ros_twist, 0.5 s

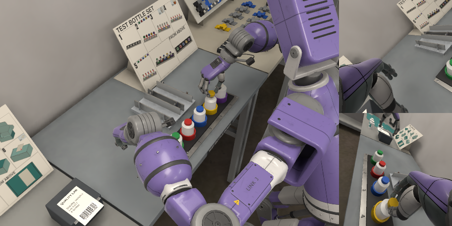R 416 -74 108, 0 0 -100, 57 82 0, 19, tips 15 29 124, 24 63 125, 6 63 125, -10 42 56. L 451 346 152, 0 0 -100, -96 27 0, 80, tips 15 1 124, 24 -94 126, 6 -94 125, -10 -40 66. Base. Camera -17 792 922, 42 -58 -70, -81 -58 -1

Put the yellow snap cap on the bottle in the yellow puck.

right_twist: {linear: {x: 0.000, y: 0.001, z: -0.030}, angular: {x: 0.00, y: 0.00, z: 0.00}}
right_gripper: {position: 0.004}
right_thumb: {thumb_x: 0.000, thumb_y: 0.000, thumb_z: 0.000}
right_index: {index_x: 0.000, index_y: 0.000, index_z: 0.000}
right_middle: {middle_x: 0.000, middle_y: 0.000, middle_z: 0.000}
right_ring: {ring_x: 0.000, ring_y: 0.000, ring_z: 0.000}
left_twist: {linear: {x: 0.000, y: 0.000, z: 0.000}, angular: {x: 0.00, y: 0.00, z: 0.00}}
left_gripper: {position: 0.079}
left_thumb: {thumb_x: 0.000, thumb_y: 0.000, thumb_z: 0.000}
left_index: {index_x: 0.000, index_y: 0.000, index_z: 0.000}
left_middle: {middle_x: 0.000, middle_y: 0.000, middle_z: 0.000}
left_ring: {ring_x: 0.000, ring_y: 0.000, ring_z: 0.000}
cmd_vel: {linear: {x: 0.000, y: 0.000}, angular: {z: 0.000}}
